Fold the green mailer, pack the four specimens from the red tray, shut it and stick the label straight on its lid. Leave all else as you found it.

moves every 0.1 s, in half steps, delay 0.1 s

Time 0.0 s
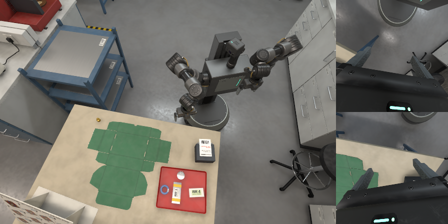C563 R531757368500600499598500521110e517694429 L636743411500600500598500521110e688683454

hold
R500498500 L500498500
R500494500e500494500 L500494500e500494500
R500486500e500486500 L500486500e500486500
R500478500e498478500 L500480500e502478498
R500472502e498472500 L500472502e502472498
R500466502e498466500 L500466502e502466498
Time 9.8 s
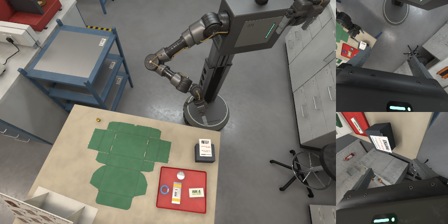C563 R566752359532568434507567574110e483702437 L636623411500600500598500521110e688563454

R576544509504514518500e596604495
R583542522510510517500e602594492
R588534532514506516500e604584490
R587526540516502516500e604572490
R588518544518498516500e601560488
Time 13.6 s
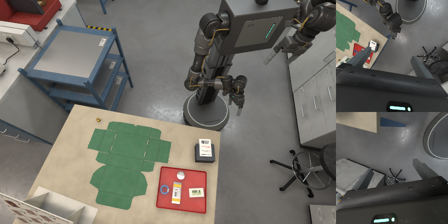C563 R619762387508593463481538590110e548743432 L629652389481598497597520514110e700586419

L466574464497494527500e532600430
L464574466497490529500e531610434
L464572466498488530500e529616440
L464570468500484530500e528624448
L464568470500480532500e527630457
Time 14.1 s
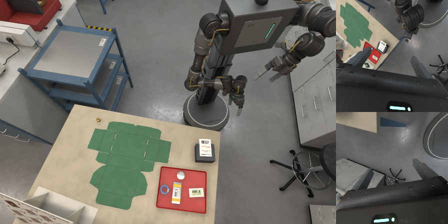C563 R619762387508593463481538591110e548743432 L620671379459591493589541520110e707612402

L466568472502476532500e526638465
L472566471502474532500e525642475
L478566470502470532500e524648485
L485566472504466532500e522652497
L491564473506462532500e519650510
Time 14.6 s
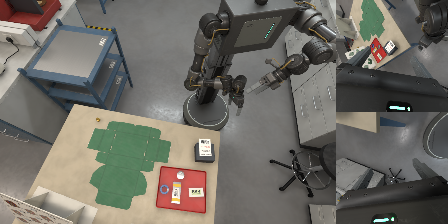C563 R619762387508593463481538591110e548743432 L612688372439577483569563537110e713646394

L499566474507458529500e518648520
L507568473509452529500e514646533
L514568468516444530500e509644541
L521566455522430534500e500638550
L530570446531412541500e491634557
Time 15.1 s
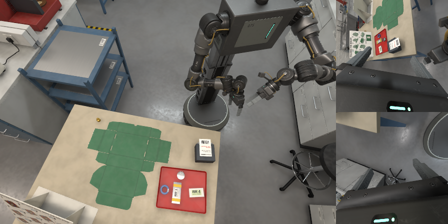C563 R619762387508593463481538591110e548743432 L612704364431562463531572562110e717682400

L544576443540398546500e484626566
L560588449544392547500e478620573
L576600459548386549500e475610577
L586604474548382549500e470596574
L589600486546378551500e468578566
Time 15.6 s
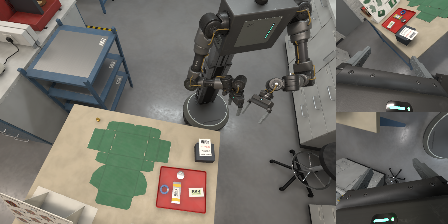C563 R619762387508593463481538591110e548743432 L625725352455558432445542572110e713713416

L582588496540380552500e464562555
L575574507535380554500
L568560516531380557500
L563546523527384559500
L560538529523390558500
